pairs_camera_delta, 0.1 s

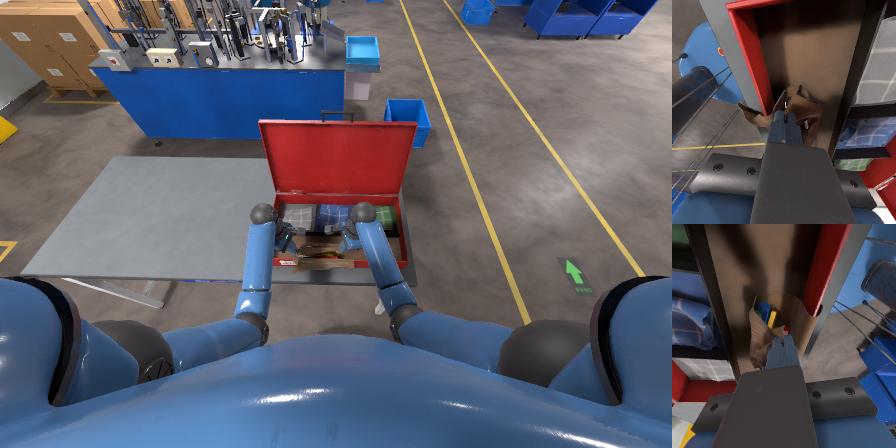R 29 96 850, -25 56 79, 29 82 -49, 2. L -163 98 850, 24 55 80, 33 -82 47, 3. Base. Head 0 58. Camera 1671, 0 -53 -85

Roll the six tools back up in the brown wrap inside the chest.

R: position x=+1 y=+2 z=+0 rotation rx=-1.0 ry=+0.5 rz=+0.8 grip=-2 | L: position x=-1 y=+2 z=+2 rotation rx=-1.5 ry=-0.5 rz=-0.8 grip=-2 | base forward=+0 left=+0 turn_left=+0.0
